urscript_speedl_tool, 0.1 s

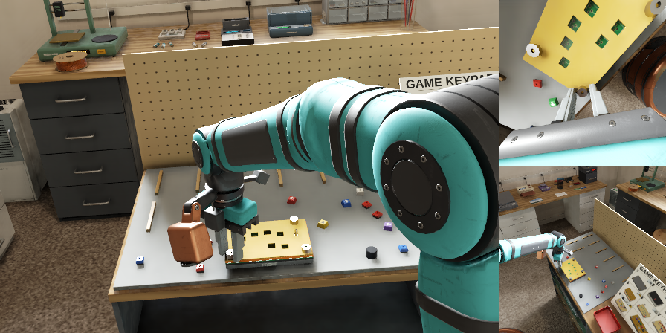R -77 626 793, -1 100 0, 79 1 -62, 26. Base. Camera 1412, -3 49 87, 100 6 0

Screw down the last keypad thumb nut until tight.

speedl(in_tool([0.001, 0.004, 0.001, -0.01, 0.03, -1.78]), a=5)
rq_move(195)
set_base([0.000, 0.000, 0.00])
